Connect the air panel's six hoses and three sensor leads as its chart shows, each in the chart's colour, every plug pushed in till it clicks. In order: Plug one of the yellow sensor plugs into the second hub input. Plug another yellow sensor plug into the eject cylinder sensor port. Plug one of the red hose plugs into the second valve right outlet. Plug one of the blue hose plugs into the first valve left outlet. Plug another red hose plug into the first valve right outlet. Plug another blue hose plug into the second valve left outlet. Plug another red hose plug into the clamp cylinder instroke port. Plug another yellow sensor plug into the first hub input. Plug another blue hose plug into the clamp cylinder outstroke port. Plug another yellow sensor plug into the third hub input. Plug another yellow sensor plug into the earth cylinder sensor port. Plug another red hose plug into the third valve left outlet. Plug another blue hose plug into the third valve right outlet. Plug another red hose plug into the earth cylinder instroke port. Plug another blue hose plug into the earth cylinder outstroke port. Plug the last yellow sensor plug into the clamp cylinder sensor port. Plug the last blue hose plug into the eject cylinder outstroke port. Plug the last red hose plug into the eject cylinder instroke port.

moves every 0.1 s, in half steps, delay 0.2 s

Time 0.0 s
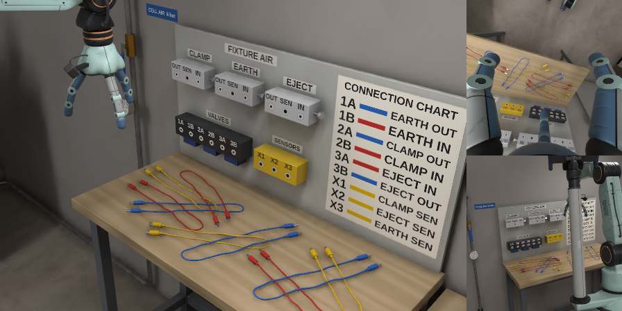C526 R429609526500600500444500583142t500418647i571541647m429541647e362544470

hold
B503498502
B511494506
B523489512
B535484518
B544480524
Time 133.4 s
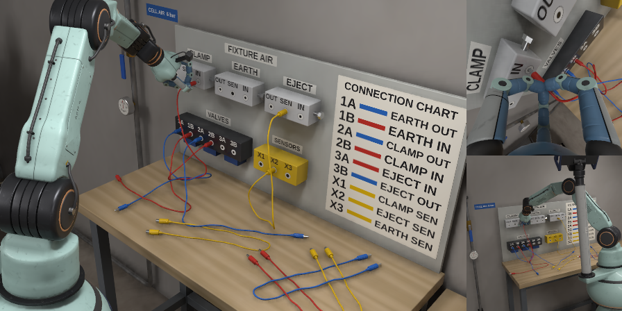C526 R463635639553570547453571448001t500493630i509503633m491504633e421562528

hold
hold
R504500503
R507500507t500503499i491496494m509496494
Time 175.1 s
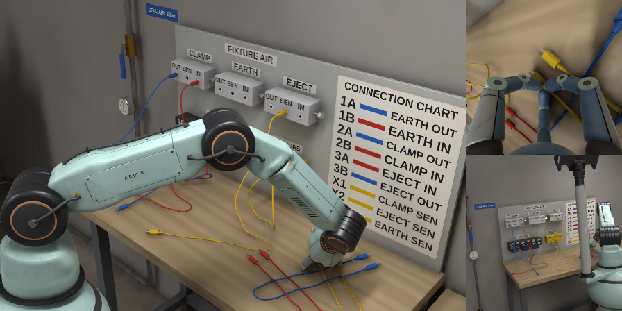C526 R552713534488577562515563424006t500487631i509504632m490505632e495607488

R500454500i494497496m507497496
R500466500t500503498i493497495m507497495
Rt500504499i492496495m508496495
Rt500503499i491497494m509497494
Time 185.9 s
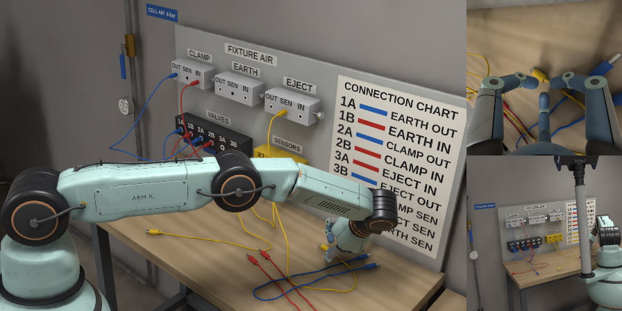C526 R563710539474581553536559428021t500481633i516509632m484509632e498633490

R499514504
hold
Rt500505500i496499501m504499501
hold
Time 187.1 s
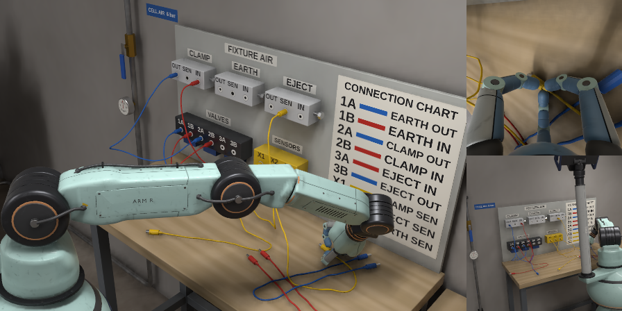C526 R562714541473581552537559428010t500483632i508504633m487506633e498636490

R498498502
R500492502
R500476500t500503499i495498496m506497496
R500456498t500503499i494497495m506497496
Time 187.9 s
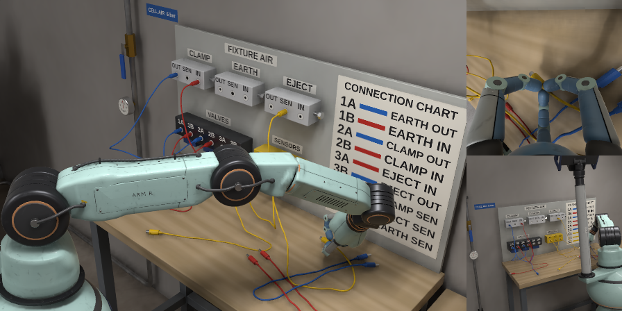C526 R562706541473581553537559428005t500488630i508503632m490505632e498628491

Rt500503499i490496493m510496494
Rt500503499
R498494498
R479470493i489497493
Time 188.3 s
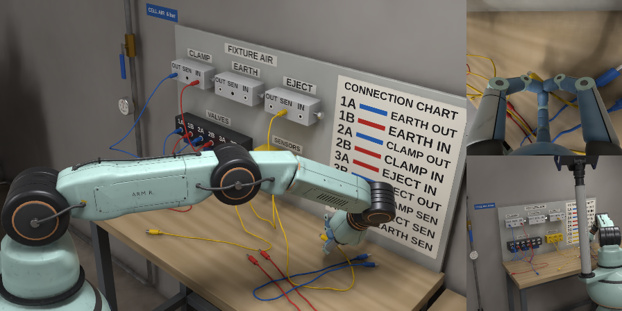C526 R562706541473581552537559428002t500490629i507501632m490503632e498628491

R456444486m510497494
R434436476t500503499
R422440472
R416440472500502500500i488496492
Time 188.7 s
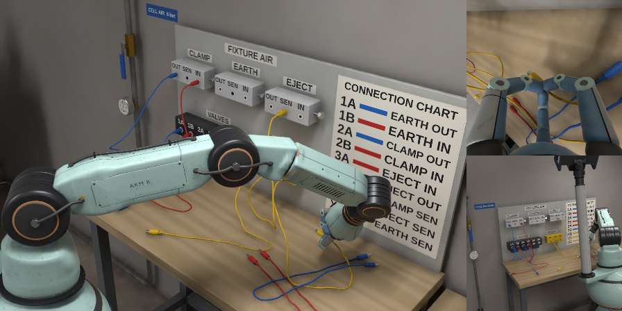C526 R556698539474581553537559428002t500490630i508501633m491503632e494607490

R412442475498504500500m511496493
R414442487498512502500t500503498
R417442499500520502500t500504498
R419442516502532502500
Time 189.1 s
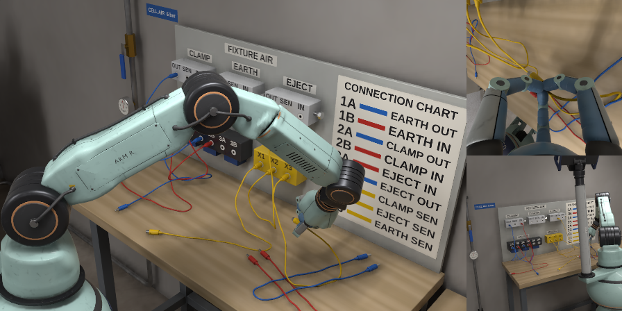C526 R537686533476581554535559427002t500491630i507501633m491503633e482581489

R421444530502542500500
R426448540502546498500
R429452545501548496500
R432454551501548496500
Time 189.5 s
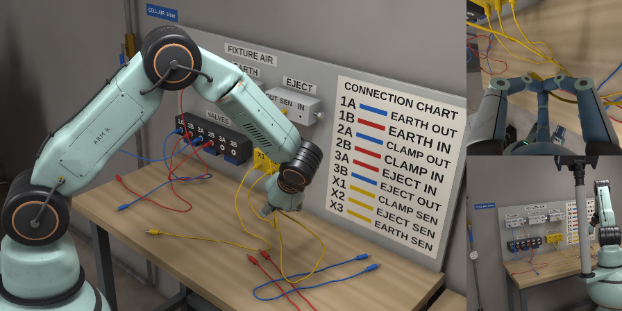C526 R521674538492580559514560421001t500491631i507502633m491503633e462561489

R434454555499546494500
R437452560499542492500
R440454564498534488500
R440454566495522480500
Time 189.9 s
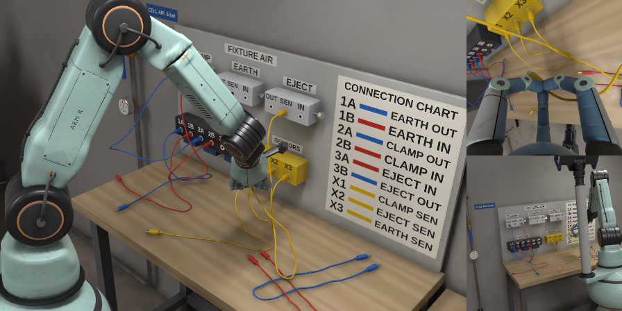C526 R505662551520579558486560421001t500491631i507502633m491503633e439549490

R441454572492512473500
R441456576488502469500
R444454584487498465500
R449450591492504469500
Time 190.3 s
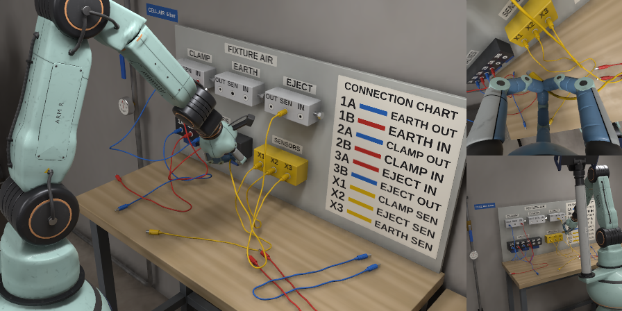C526 R493653566540577550489558420001t500491631i507502633m491503633e425544488

R456452594499516474500
R464456595506530485500
R472460598513540494500
R486466595516542502500
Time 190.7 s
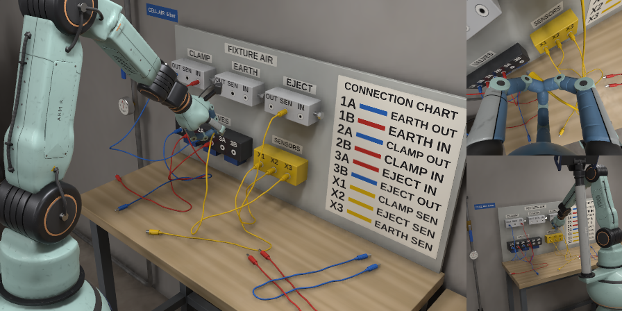C526 R484643583557570544493557418001t500491631i507502633m491503633e422545495

R499472587517538504500
R512478575515530504500
R522488562508518503500
R531494551504508501500
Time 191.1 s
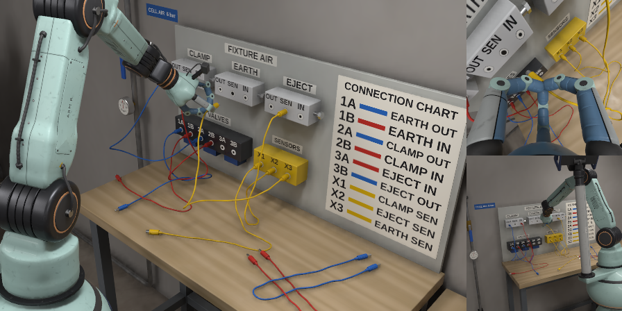C526 R483636604568566532467566432001t500491631i507502633m491503633e423552510

R533498540
R521500522502500498500
R507500507
R500498500
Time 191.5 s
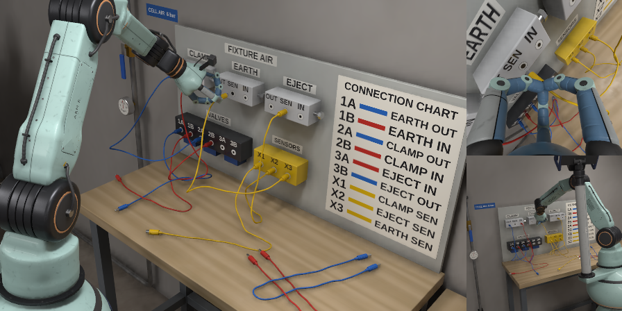C526 R489635613569566530464567435001t500491631i507502633m491503633e426556518

hold
hold
hold
R502498502493502507500
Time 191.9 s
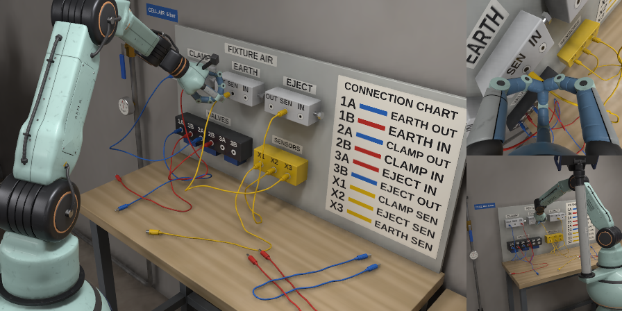C526 R489635613569566530465567435001t500491631i507502633m491503633e426556518

R505496505487504512500
hold
R500500502496500502500
hold
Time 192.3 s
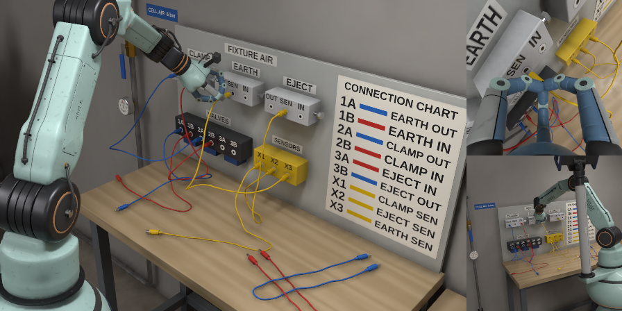C526 R489635613566571526460562432001t500491631i507502633m491503633e427558519

hold
hold
hold
hold
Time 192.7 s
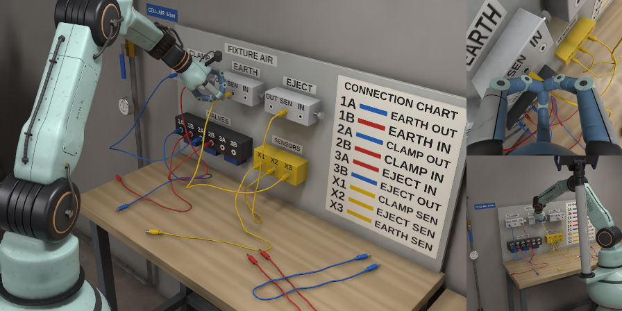C526 R489635613566571525460561432001t500491631i507502633m491503633e427558520

R502500502
R504502503
R505506505
R505506507
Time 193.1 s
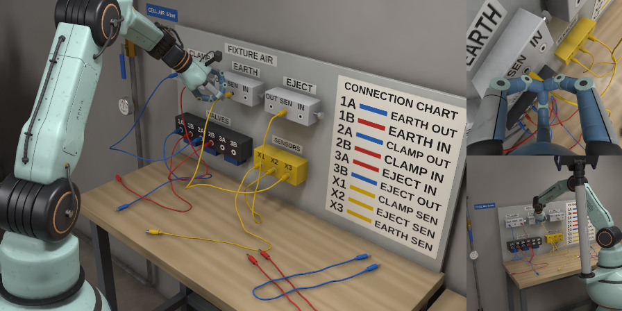C526 R490635613566571525460561432001t500491631i507502633m491503633e427558520

R505502505
R507500507
hold
hold
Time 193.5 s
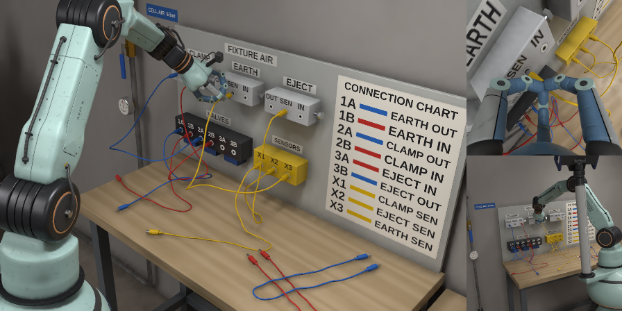C526 R490635614566571525460561431001t500491630i507502633m491503633e427559521

R500500500
R497498494
R497496492
R499492494i488495492
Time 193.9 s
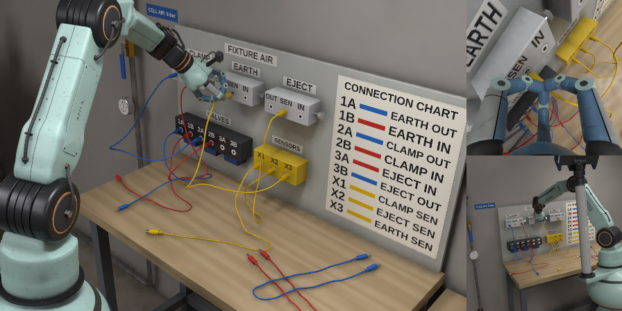C526 R490635614566571525460561431001t500491631i507502633m491503633e427558520

hold
R502500502
R503506506
R503508508
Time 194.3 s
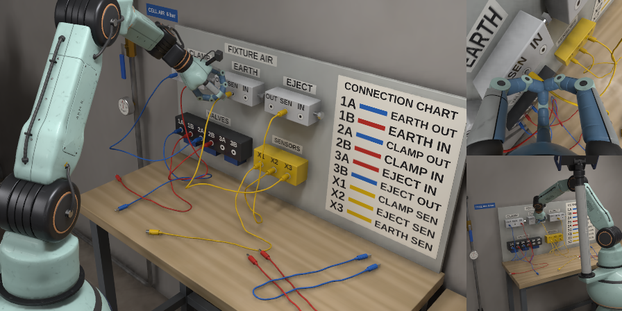C526 R490634613566571525460561432001t500491631i507502634m491503633e427558520

R505502507
R505498505
R504498503
hold
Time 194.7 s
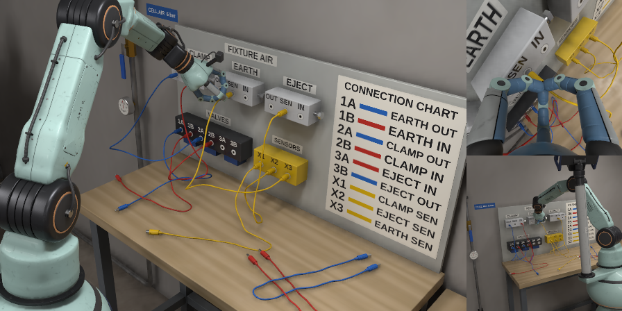C526 R491635614566571525460561432001t500491631i507502634m491503633e427559521

Ri487495491
hold
hold
R505502505
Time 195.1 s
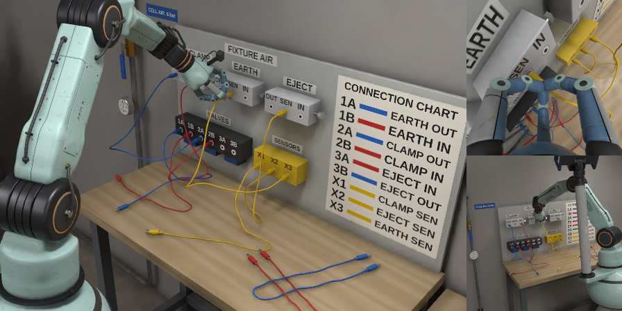C526 R491635614566571525460561432001t500491631i507502634m491503633e427559521

R505504509
R507504511
R509504511
R512502513m511495492
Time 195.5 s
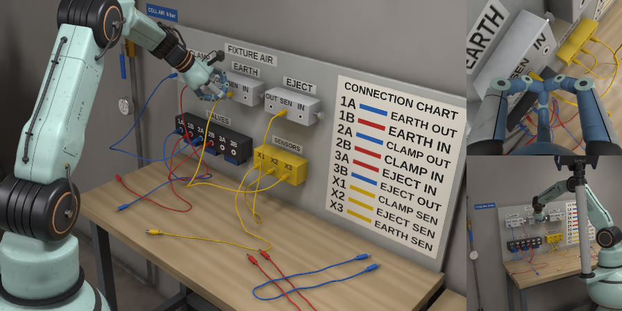C526 R491635615566571525460561432001t500492630i507503634m491504633e428560522

R514502514t500503498
R516502516
R516502516
R518504518
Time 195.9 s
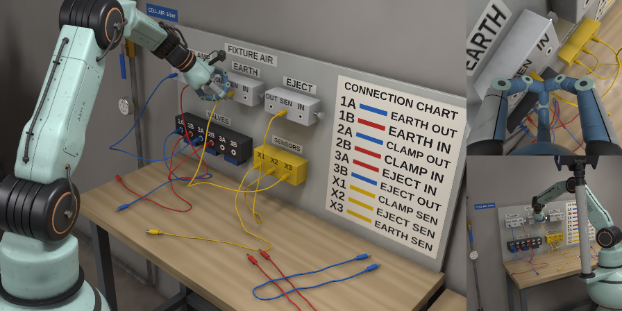C526 R492635616566571525460561431001t500493630i507504634m491504633e428561523

R518504518
R518506518
hold
R511506511
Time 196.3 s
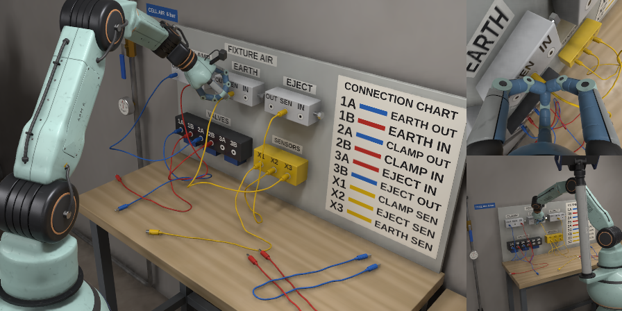C526 R492635617566571525460561431002t500494629i507507633m491507633e429561524

R504506501
R499506496
R497504494
R497502494
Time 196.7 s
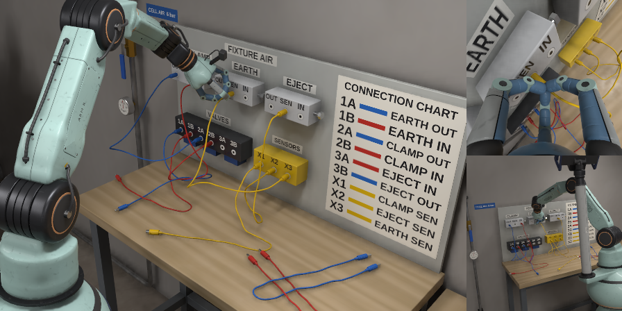C526 R492635616566571525460561432001t500493629i507504633m491504633e428560522

hold
hold
hold
Rt500502499i491496493m509498494
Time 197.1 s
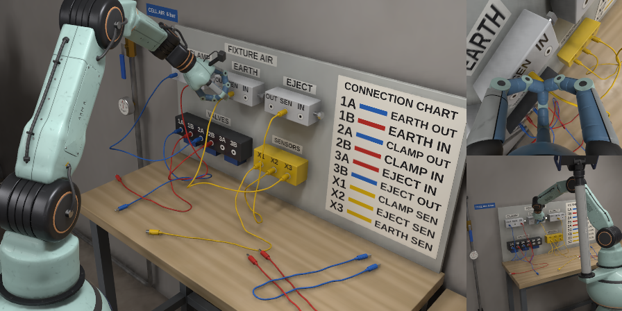C526 R492635616566571525460561432001t500491630i507502634m491502633e428560522

Rt500496501i499501497m502502497
Rt500491502i507506499m495506499
Rt500491502i509507499m493507499
Rt500492502i510507500m492507500
Rt500494502i506504501m496503501
Rt500497501i502501500
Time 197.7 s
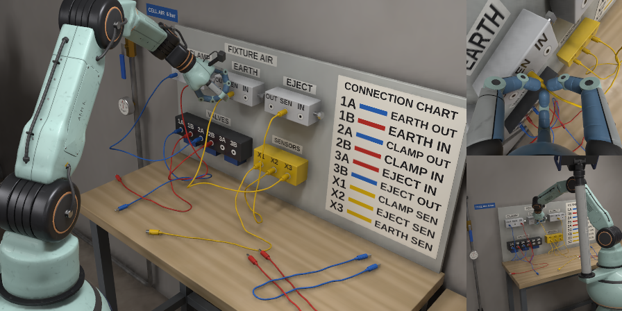C526 R492635615566571525460561432017t500483632i514508632m485508632e428560522

R498500500t500500501
R482486484500502502500t500501500
R457466463502504502500
R445464436507514509500
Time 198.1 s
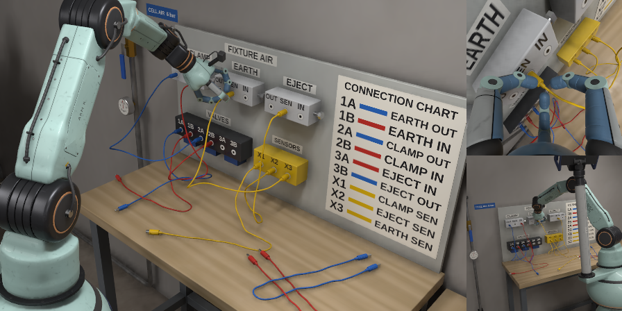C526 R489634613565571525459561432021t500481633i516509632m484510633e427559520

R447476414514528518500t500501500
R459490402520544528500
R471502397524558533500
R485512399529570537500
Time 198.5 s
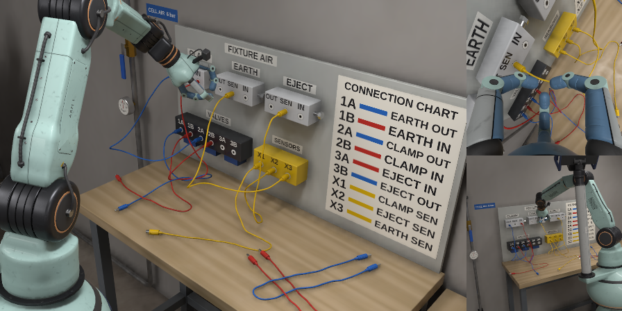C526 R479629598561576521441562448021t500482633i516509632m484510633e422549506

R496518406529576537500
R503524413527582535500
R510526420522584531500
R517530427522586529500
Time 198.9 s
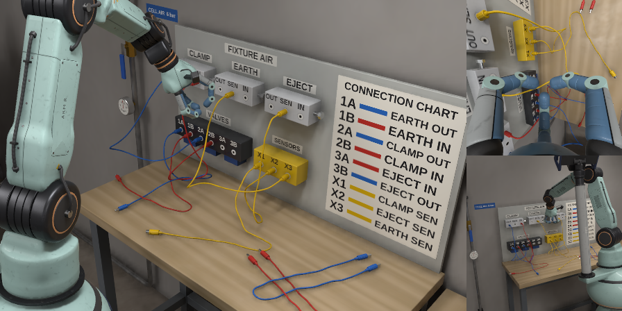C526 R477633577548587509412548501021t500482633i516509632m484510633e421545495

R520530433520586528500
R522530439517586526500
R527532442515586524500
R529534444513588523500
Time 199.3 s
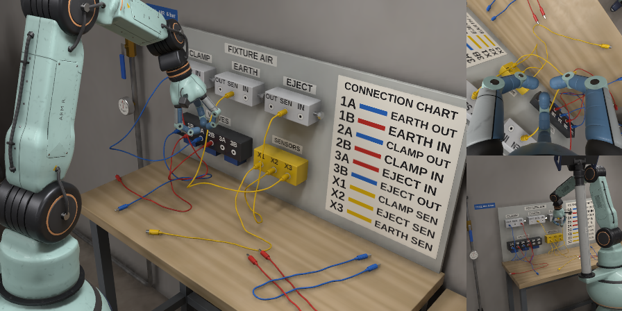C526 R481640560528596497430523568021t500482633i516509632m484510633e424545493

R529536446511588521500
R530538448509588521500
R532538452507586521500
R534540453505588522500
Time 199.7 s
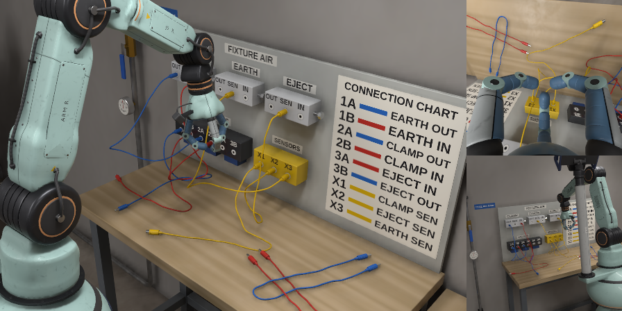C526 R486647550511599493478510597021t500482633i516509632m484510633e429547494

R535542455505588520500
R535542457503588520500
R537542455501588522500
R539544457501588522500
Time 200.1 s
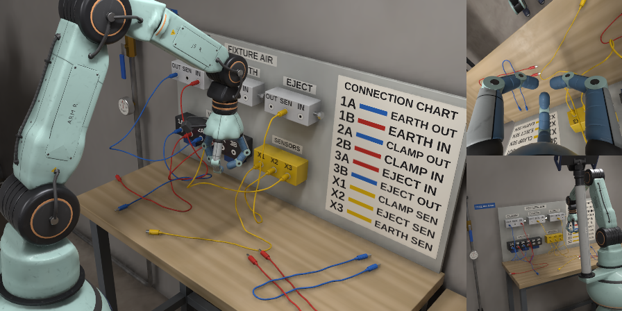C526 R493656540491599496541508591021t500482633i516509632m484510633e439551497

R539546461501588524500
R540550463499586524500
R540552465497584527500
R544554466498586529500
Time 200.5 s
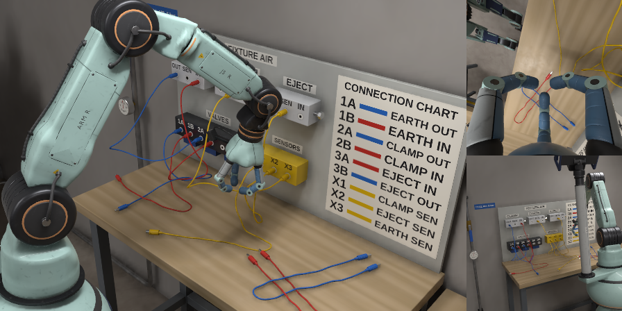C526 R501666532474596508586520547021t500482633i516509632m484510633e453557496

R547556470498584529500
R549564474496584531500
R552568477496582533500
R554578483498580534500
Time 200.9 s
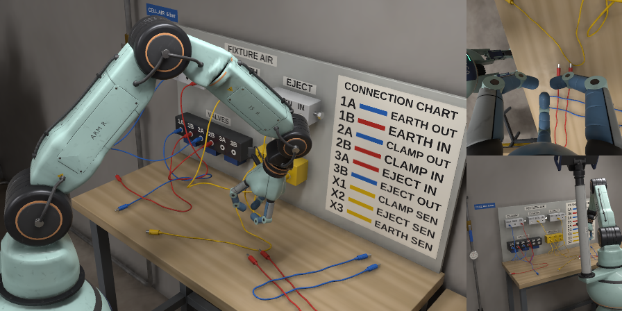C526 R512680525462588529587545480021t500482633i516509632m484510633e469568493

R557586491498576534500
R551592504500564530500
R538596515501546522500
R522568517502524512500
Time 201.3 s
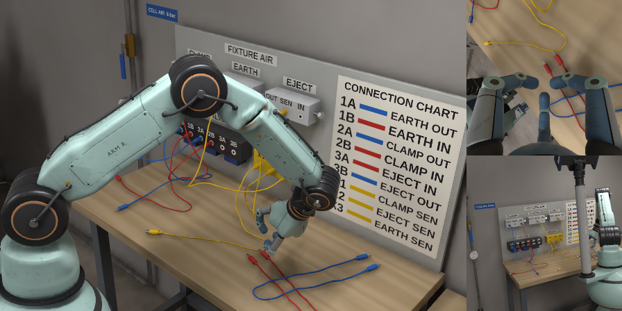C526 R522696524461579546556561444020t500482633i516509632m484510633e485586488

R507530509500508502500
R501504504500502498500
hold
hold
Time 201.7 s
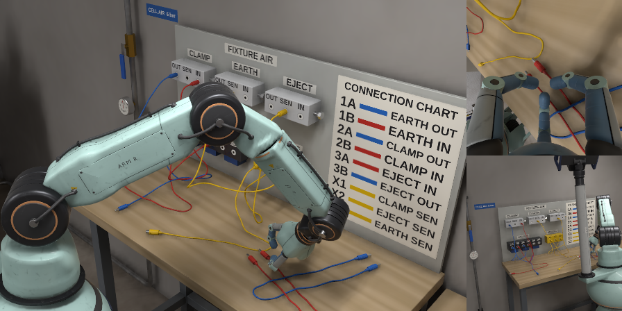C526 R525705526462577551546564438021t500482633i516509632m484510633e490594488

R491510511
R481524527
R478532531
R481532527
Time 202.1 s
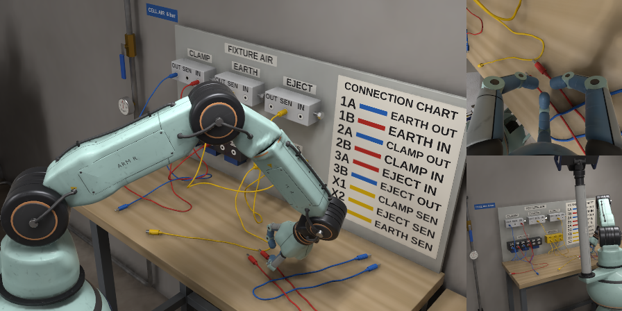C526 R524708529462577551546564438021t500482633i516509632m484510633e490595490

R488528518
R493524511
R497516506
Rt500502500i498500501m502500500
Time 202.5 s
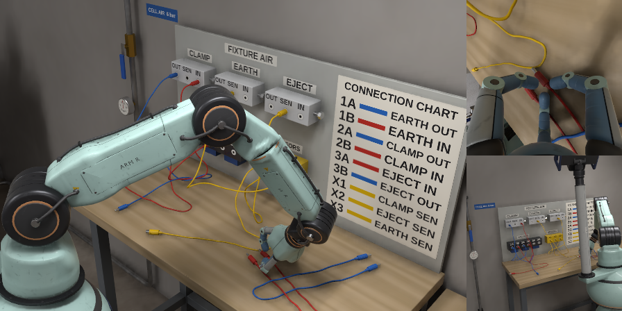C526 R521713533462577551546563438020t500482633i516508632m484508632e490598492

Rt500505500i496499501m504499501
hold
R496508502t500505500i496499501m505499501
Rt500505500i495499500m505499500
